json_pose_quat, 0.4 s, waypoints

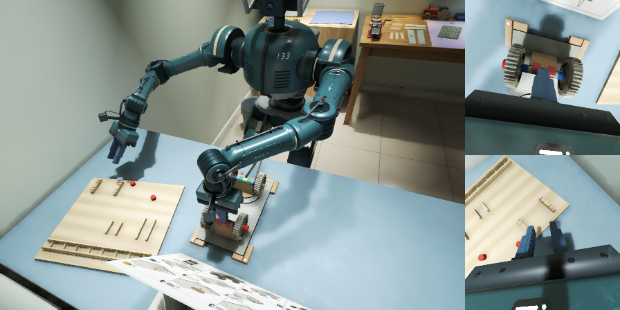R 616 -356 98, 69 -16 -71, -22 -97 0, 27. L 623 122 88, 0 0 -100, 15 -99 0, 0. Base. Camera 921 402 712, -58 -44 -69, -53 84 -9
{"right": {"position": [0.616, -0.356, 0.098], "rotation": [0.045, 0.918, -0.103, 0.381], "gripper": 0.027}, "left": {"position": [0.623, 0.122, 0.088], "rotation": [0.002, -0.997, -0.076, -0.001], "gripper": 0.000}, "base": [0.000, 0.000, 0.000]}

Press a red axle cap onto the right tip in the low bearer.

{"left": {"position": [0.625, 0.103, 0.136], "rotation": [-0.005, -0.998, -0.056, -0.023], "gripper": 0.015}}
